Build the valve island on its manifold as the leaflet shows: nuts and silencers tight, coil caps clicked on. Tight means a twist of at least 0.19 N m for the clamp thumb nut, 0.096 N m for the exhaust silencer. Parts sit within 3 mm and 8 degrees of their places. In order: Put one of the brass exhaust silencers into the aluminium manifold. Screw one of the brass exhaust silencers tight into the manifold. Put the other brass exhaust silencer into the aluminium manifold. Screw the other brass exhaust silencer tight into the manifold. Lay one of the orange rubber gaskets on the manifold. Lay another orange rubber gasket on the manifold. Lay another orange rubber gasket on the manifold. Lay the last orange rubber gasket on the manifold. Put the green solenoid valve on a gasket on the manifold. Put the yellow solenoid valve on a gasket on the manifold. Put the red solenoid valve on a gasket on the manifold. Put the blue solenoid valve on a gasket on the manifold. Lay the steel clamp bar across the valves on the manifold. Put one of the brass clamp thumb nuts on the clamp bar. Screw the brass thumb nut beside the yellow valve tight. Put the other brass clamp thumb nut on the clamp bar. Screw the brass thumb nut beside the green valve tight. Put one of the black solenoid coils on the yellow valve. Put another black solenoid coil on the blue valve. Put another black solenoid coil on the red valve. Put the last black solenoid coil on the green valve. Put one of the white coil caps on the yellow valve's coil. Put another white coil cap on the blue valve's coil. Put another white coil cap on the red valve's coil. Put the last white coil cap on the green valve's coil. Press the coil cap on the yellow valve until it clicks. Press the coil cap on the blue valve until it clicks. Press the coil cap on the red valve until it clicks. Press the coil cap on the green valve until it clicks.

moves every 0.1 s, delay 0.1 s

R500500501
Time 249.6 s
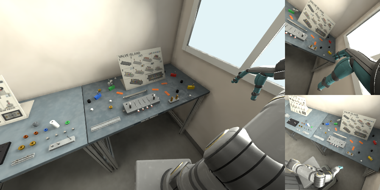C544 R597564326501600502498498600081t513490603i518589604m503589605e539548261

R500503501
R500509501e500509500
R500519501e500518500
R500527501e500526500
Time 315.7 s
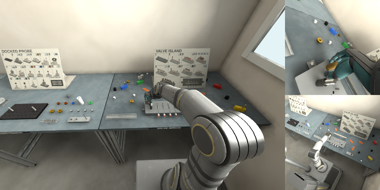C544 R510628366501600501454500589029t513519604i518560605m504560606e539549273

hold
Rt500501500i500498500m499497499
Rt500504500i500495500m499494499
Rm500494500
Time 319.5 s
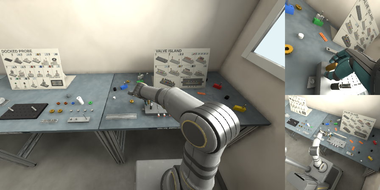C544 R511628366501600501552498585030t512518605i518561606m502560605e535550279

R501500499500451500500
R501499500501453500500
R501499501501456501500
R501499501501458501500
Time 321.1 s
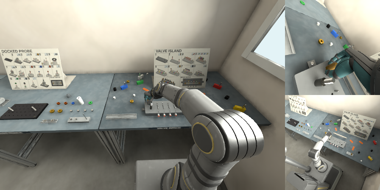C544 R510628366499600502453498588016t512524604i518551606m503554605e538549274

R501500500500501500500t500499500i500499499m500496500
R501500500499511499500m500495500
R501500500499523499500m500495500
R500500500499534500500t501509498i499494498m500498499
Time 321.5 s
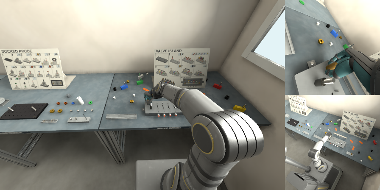C544 R510628366500600501455499589014t512524605i518551606m503549605e538549273

R501500500500539500500t503524491i499485494m501494496
R501500500501542500500t505535483i498477489m501489493
R501500501501545500500t506536480i498476487m501486492
R502499502501550500500t505533482m500484492
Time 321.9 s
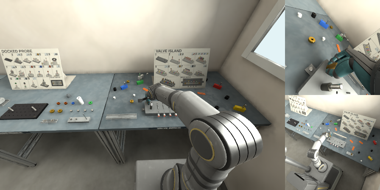C544 R510628366500600500495500600009t513528604i519549605m504550605e536549272

R502499502501544499500i497478488
R503499501501529499500t509533482
Rt512533482m504487494
hold
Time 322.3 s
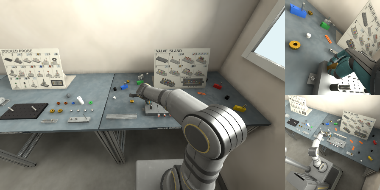C544 R510628366501600501542499591005t506529603i519546604m500548604e535550277

hold
Rt513532482m501487493
Rt510525489i496483491m501490495
Rt504509498i498495498m500496499
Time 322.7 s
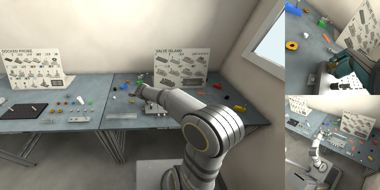C544 R510628366501600501545499589005t507530603i520546604m503549605e535550277

Rt500500499i501500500m501501500
Rt500499500i501501500
Rt500499500i501502500m501503500
Rt501499500i500503500m500503500
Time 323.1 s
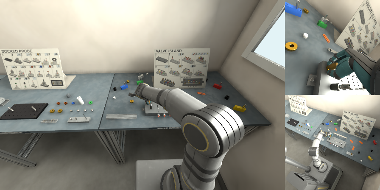C544 R510628366501600501545499589010t506527603i521548605m503550606e535550277

Rt502496500i500506500m500507500
Rt504491500i498512500m500509500
Rt506491500i498512500
Rt504495501i497507501
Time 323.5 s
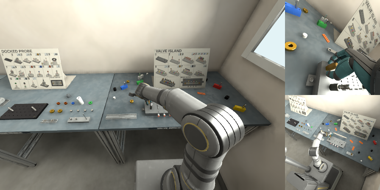C544 R511628367501600501545499589024t509521604i521556605m503558606e535550277

Rt502499501
hold
Ri499499500
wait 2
R500486501
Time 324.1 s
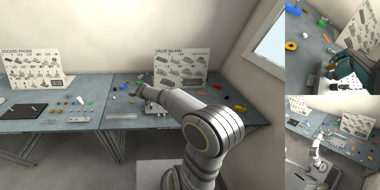C544 R511628366501600501545499589030t512518605i518560605m503560606e535550277

R503472501500499500500
R516462504500493500500
R532463506500485500500
R550472507500478500500
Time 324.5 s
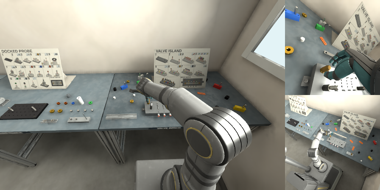C544 R515618367501600501539499592030t512518605i518560605m503560606e535549272

R561481506500474500500
R567487504500474500500
R569489502501475500500
R568490498501477500500
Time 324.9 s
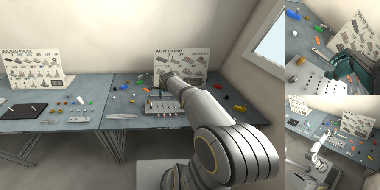C544 R532613369500600500514500599030t512518605i518560605m503560606e536548266

R567491495501479500500
R567492491500481500500
R567495488500483500500
R567498485500486500500
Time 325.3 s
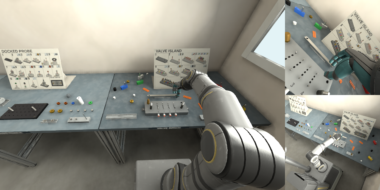C544 R555610366500600501491499600030t512518605i518560605m503560606e539548266

R565502481500488500500
R564505477500491499500
R563507474500492499500
R561508470500494499500
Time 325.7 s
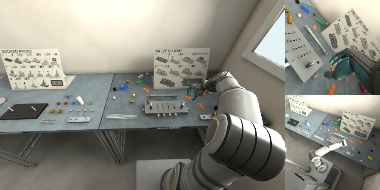C544 R576610360500600501478499597030t512518605i518560605m503560606e543548269

R560507468500496500500
R556507466
R551507468500499500500
R542508472e517504504
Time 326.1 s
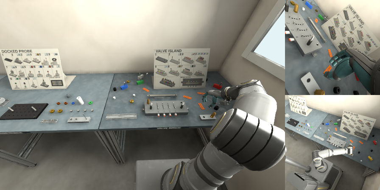C544 R596613349500600502473498596030t512518605i518560605m503560606e548550272

R532507479
R519505487
hold
hold
